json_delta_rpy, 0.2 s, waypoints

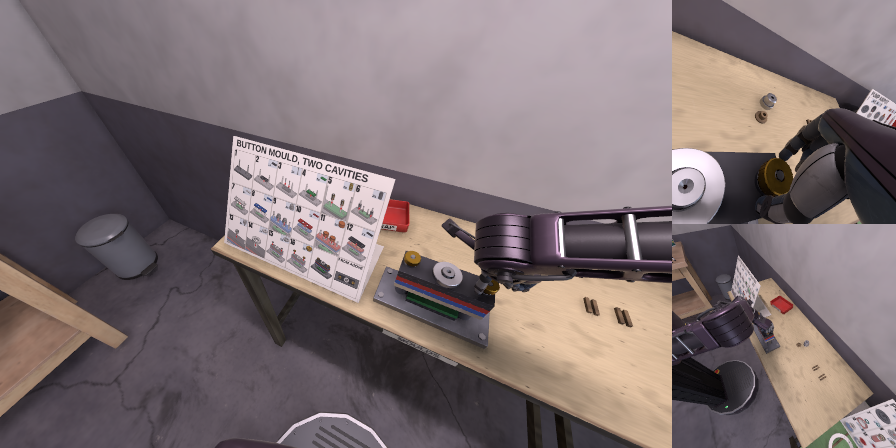R 461 -126 151, -1 -1 -100, 77 -64 0, 25, tips 13 13 105, 13 65 106, 5 37 62, -8 34 55, -17 32 50. Base. Camera 124 32 559, 63 30 -72, 43 -90 0

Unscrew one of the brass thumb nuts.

{"arm": {"grip": 0.21, "thumb": {"thumb_x": 0.0, "thumb_y": 4.8, "thumb_z": 0.0}, "index": {"index_x": 0.0, "index_y": -7.0, "index_z": -1.0}, "middle": {"middle_x": -0.7, "middle_y": -0.1, "middle_z": -0.3}, "little": {"little_x": 0.2, "little_y": 0.0, "little_z": 0.1}}, "base": {"forward": -0.2, "left": -0.1, "turn_left": 0.0}}
